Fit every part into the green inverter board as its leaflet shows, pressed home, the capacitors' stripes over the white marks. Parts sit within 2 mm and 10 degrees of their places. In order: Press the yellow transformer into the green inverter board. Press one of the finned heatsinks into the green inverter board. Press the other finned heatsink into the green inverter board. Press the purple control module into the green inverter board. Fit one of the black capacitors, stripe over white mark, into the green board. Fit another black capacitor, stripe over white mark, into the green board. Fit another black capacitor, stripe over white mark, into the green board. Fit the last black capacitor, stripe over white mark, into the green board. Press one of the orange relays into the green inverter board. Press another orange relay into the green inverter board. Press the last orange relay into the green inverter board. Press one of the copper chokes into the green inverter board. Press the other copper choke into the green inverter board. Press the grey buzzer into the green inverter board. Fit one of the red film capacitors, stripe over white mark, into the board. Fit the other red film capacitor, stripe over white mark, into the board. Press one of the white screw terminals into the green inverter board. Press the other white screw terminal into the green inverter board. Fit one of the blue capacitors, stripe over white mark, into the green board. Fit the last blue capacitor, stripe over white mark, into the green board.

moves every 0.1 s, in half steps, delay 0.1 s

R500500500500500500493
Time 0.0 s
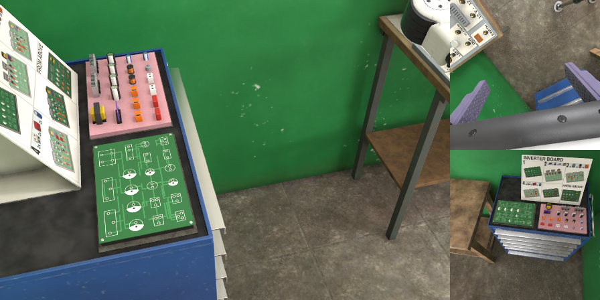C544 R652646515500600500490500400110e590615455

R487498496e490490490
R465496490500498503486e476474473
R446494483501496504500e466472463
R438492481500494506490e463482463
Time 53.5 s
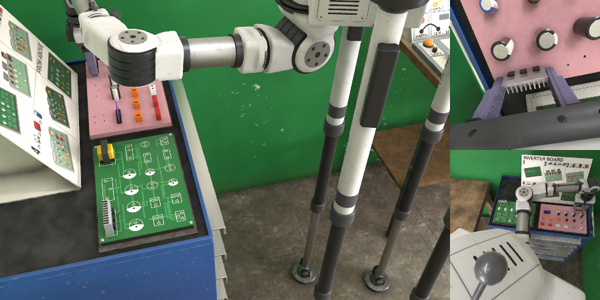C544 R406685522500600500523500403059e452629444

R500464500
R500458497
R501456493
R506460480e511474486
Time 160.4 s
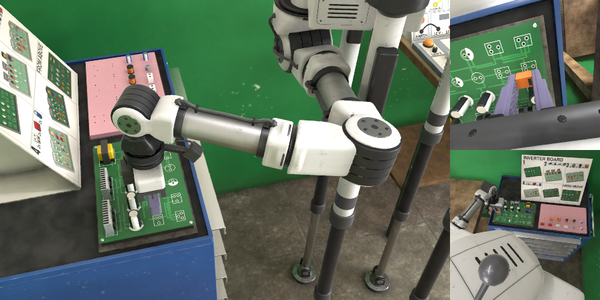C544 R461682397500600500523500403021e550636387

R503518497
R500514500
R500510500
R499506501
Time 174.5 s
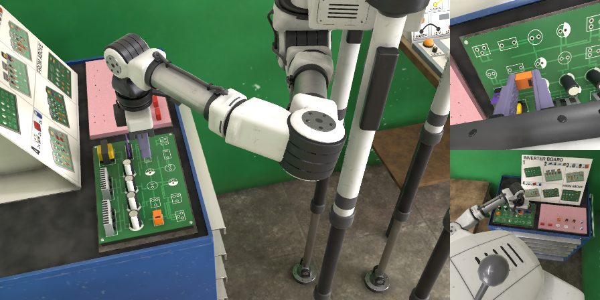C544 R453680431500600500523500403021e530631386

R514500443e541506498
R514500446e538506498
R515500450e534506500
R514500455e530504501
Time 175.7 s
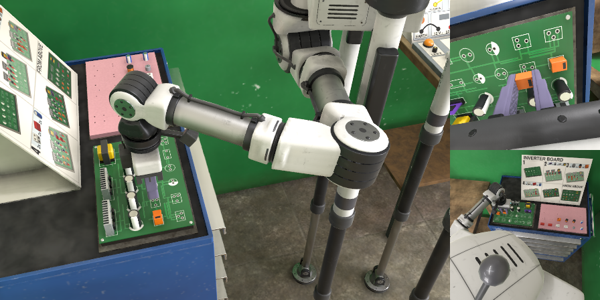C544 R458683407500600500523500403021e545636386

R501518496
R499514499
R500512500
hold
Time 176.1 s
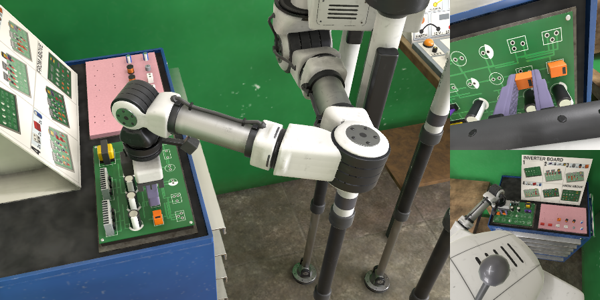C544 R458686407500600500523499403021e546638386

hold
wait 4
R501502499
hold
hold
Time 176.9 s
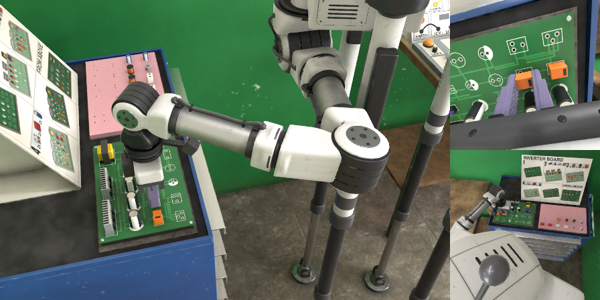C544 R459687407500600500523499403021e546638386

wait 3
R500504500
R500508500
R500510500
R501510499
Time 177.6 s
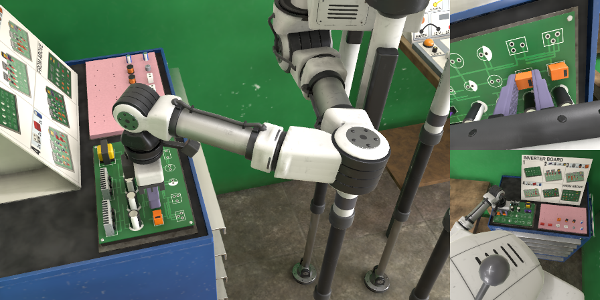C544 R459688407500600500523500403021e546639386

R501510499
hold
R501508499
R501508499
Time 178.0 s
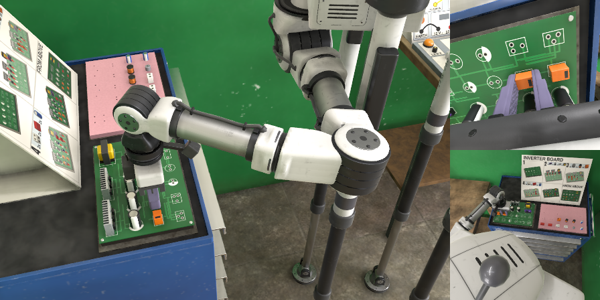C544 R459688407500600500523500403021e546640386

R501510499
hold
hold
R501506499
R501508499
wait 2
R500500500
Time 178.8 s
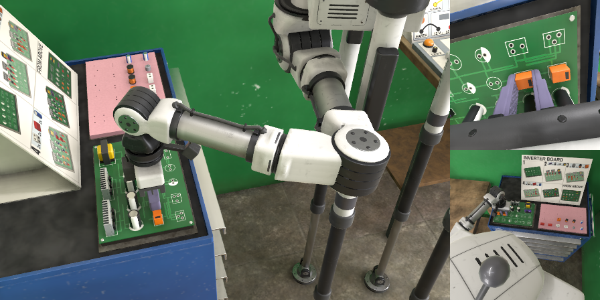C544 R459689407500600500523500403021e546640386

hold
hold
R500498500
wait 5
R500498500500500500514
R500498500500500500510
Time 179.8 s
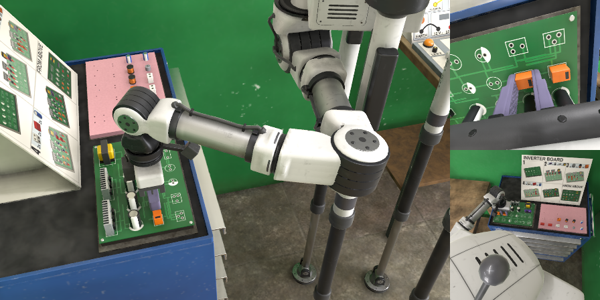C544 R459689407500600500523500403021e546640386

hold
hold
hold
hold
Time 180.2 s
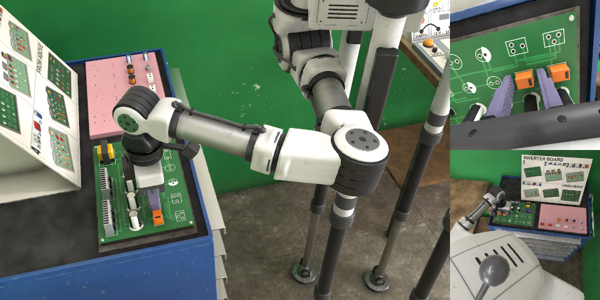C544 R459689407500600500523500403031e546640386

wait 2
R503492500
R503484500
R501476501e503482500
R500472503
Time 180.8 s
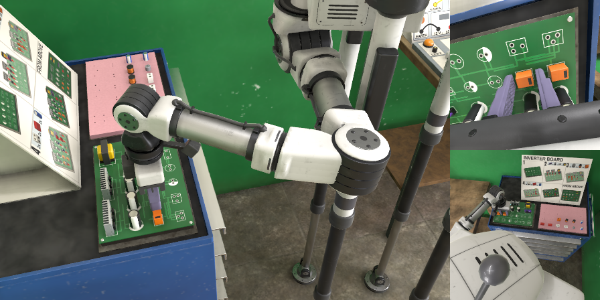C544 R459687407500600500523500403031e546638386

R499470510
R499472518
R493476530
R489486537
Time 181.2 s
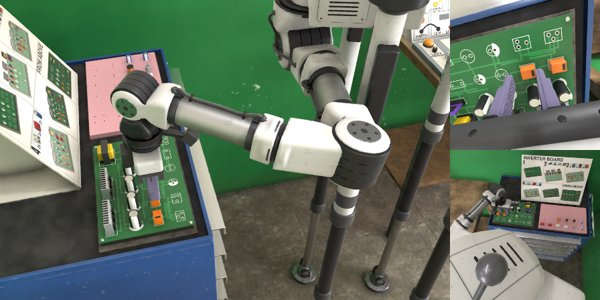C544 R459681409500600499523499403031e544635386

R485496547
R483500554e467490499
R481500562e459488499
R481500568e452490500
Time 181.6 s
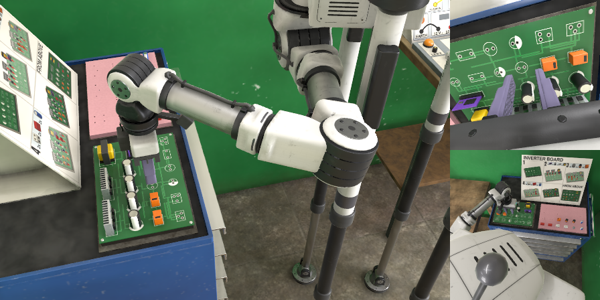C544 R456680420500600499523499403031e537633386

R479500572e448490502
R481502576e443492503
R481500582e438490506
R481500585e432488509
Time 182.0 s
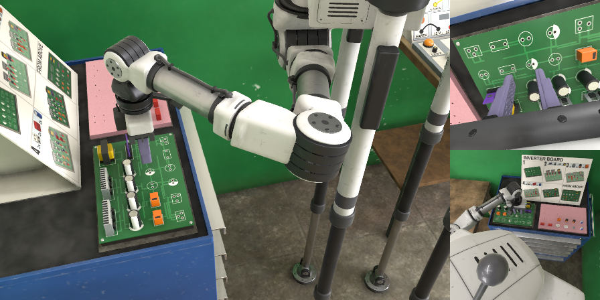C544 R452679435500600499523499403031e525631387

R478498585e428488513
R476496584e424486517
R478498582e425488522
R479498578e429488523
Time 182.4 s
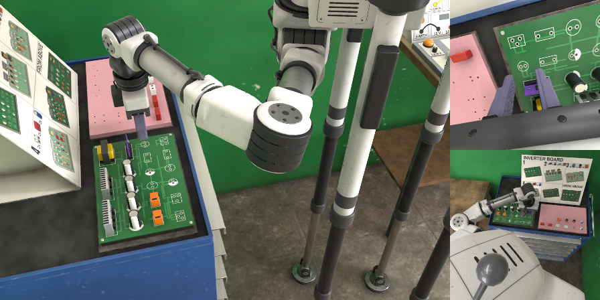C544 R447679453500600499523499403031e509628390

R483500574e434490524
R485498569e438490526
R483502565e441492529
R483504562e442494530
